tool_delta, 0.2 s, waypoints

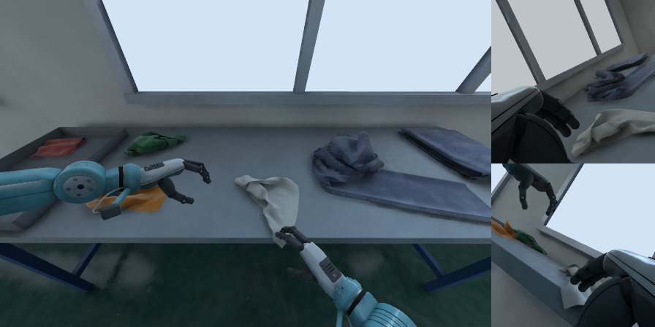R 111 473 186, -49 72 49, -25 -65 71, 83, tips 15 -2 124, 21 96 126, 4 97 125. L -128 334 290, 55 83 7, -57 44 -69, 51, tips 15 -14 125, 21 -80 125, 4 -80 126. Base. Head 0 40. Camera 466, 0 64 77, 100 0 0

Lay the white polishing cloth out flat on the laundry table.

R499514506484479505496t500503500i500500500m500497500 L500501500499500500501t500500500i500500500m500500500 B500500500 E503500
